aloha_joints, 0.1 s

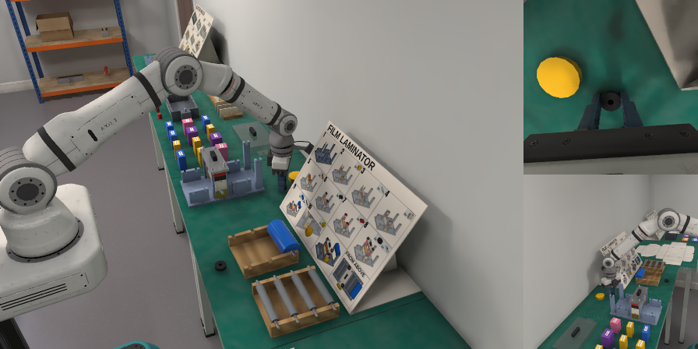R joints -9 63 69 0 48 -136, 727 105 15, 0 0 -100, -58 -81 0, 28. Torso joints 537. Base. Camera 205 -889 789, 35 76 -55, 90 -43 -3
[-0.156, 1.095, 1.205, 0.001, 0.840, -2.368, 0.25, 0.537, 0.000, 0.000, 0.000]

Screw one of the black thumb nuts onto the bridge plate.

[-0.156, 1.069, 1.218, 0.000, 0.852, -2.368, 0.18, 0.537, 0.000, 0.000, 0.000]
